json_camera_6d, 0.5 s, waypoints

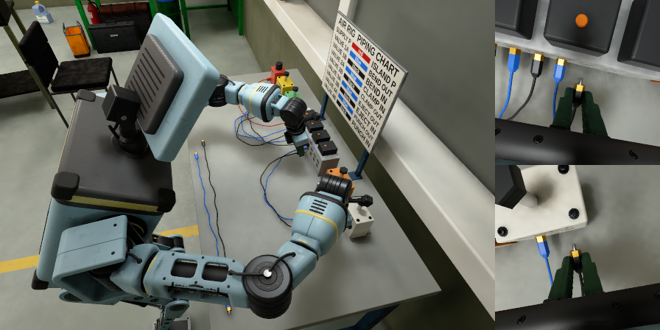R 276 190 914, 24 61 75, 21 72 -66, 14. L 204 -52 1133, 25 61 76, 22 72 -65, 14. Base. Camera 861, 0 -67 -74
{"right": {"position": [0.276, 0.190, 0.914], "rotation": [0.946, -0.320, -0.046, 0.212, 0.723, -0.658], "gripper": 0.014}, "left": {"position": [0.204, -0.052, 1.133], "rotation": [0.943, -0.330, -0.044, 0.223, 0.724, -0.653], "gripper": 0.014}, "base": [0.000, 0.000, 0.000]}

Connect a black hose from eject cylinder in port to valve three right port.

{"right": {"position": [0.284, 0.196, 0.924], "rotation": [0.946, -0.320, -0.050, 0.210, 0.723, -0.658], "gripper": 0.000}, "left": {"position": [0.212, -0.045, 1.143], "rotation": [0.942, -0.332, -0.046, 0.223, 0.723, -0.654], "gripper": 0.000}, "base": [0.000, 0.000, 0.000]}
